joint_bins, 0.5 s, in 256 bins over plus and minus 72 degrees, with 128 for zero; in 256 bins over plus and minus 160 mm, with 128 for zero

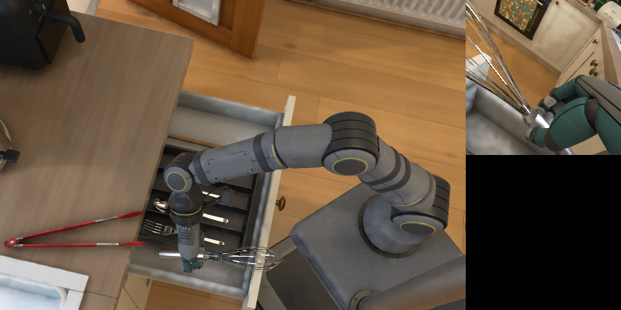R joints -44 40 11 88 35 65 -96, 225 396 145, -17 -18 -97, -71 71 0, 15, tips 12 26 104, 18 52 105, 3 55 105. Torso joints 536. Camera 32 542 1249, 29 -27 -92, -54 -84 8

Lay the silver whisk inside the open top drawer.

125 137 124 120 130 129 127 0 129 129 127 128 127 128 128 128 128 128
